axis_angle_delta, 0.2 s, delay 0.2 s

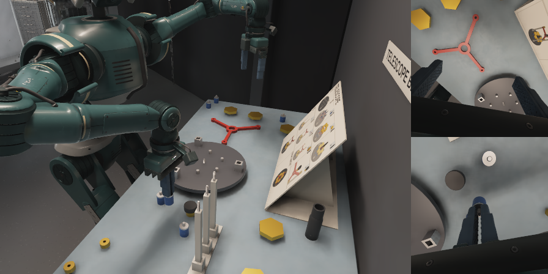R 345 -239 893, 1 -2 -100, -16 -99 2, 6. L 439 281 1069, 0 0 -100, 65 -76 0, 110. Base. Camera 622 -753 1382, -28 82 -50, 94 33 1

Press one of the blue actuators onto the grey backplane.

right position: 1.7 10.5 0.9; rotation: 0.01 -0.04 1.00 5.9; gripper: 0.0
left position: 0.0 0.0 0.0
base: 0.0 0.0 0.0
